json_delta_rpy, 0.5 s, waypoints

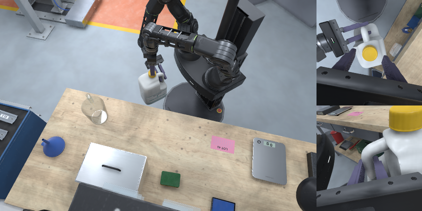R 340 -42 913, 0 90 -44, 100 0 0, 24. L 405 -51 1054, 0 1 -100, 52 85 1, 70. Camera 751 589 1983, -24 -40 -89, -86 51 0

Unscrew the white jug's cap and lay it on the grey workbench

{"right": {"position": {"x": -0.2, "y": -0.9, "z": 2.3}, "rotation": {"roll": 0.2, "pitch": -1.3, "yaw": 0.0}, "grip": 0.00}, "left": {"position": {"x": -0.4, "y": 0.4, "z": 0.3}, "rotation": {"roll": 0.0, "pitch": 0.0, "yaw": 0.1}}}
